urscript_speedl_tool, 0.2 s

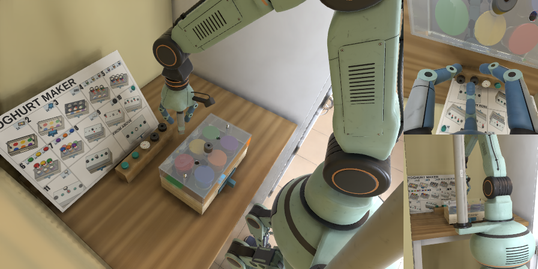R -45 549 489, 1 100 1, -77 1 -64, 37, tips 0 -26 147, 23 13 146, -23 13 147. Base. Camera 1527, 3 78 63, 100 -4 0

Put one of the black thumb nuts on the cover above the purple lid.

speedl(in_tool([-0.220, 0.025, 0.094, -0.05, 0.01, -0.39]), a=5)
rq_move(187)
set_thumb([0.000, -0.005, 0.000])
set_index([0.000, 0.000, 0.000])
set_middle([0.000, 0.000, 0.000])
set_base([0.000, 0.000, 0.00])
